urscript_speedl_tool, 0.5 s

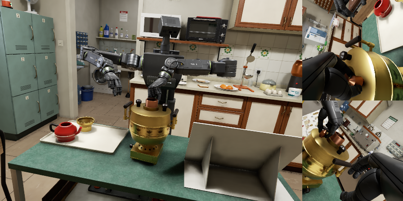R -154 251 919, 19 93 -32, 48 -37 -79, 36, tips 13 15 105, 20 64 106, 5 64 105, -8 33 56, -18 33 50. L 42 264 871, 14 94 -31, 88 3 47, 5, tips 13 -27 104, 13 -51 105, 5 -38 52, -9 -36 47, -18 -36 43. Base. Camera 532, 2 29 96, 100 -8 0

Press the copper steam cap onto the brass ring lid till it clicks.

speedl(in_tool([0.000, 0.000, 0.000, 0.00, 0.00, 0.00]), a=5) # right
rq_move(140) # right
set_thumb([0.000, 0.000, 0.000]) # right
set_index([0.000, 0.000, 0.000]) # right
set_middle([0.000, 0.000, 0.000]) # right
set_ring([0.000, 0.000, 0.000]) # right
set_little([0.000, 0.000, 0.000]) # right
speedl(in_tool([-0.003, 0.004, -0.009, 0.00, 0.00, 0.00]), a=5) # left
rq_move(255) # left
set_thumb([0.000, 0.000, 0.000]) # left
set_index([0.000, 0.000, 0.000]) # left
set_middle([0.000, 0.000, 0.000]) # left
set_ring([0.000, 0.000, 0.000]) # left
set_little([0.000, 0.000, 0.000]) # left
set_base([0.000, 0.000, 0.000])
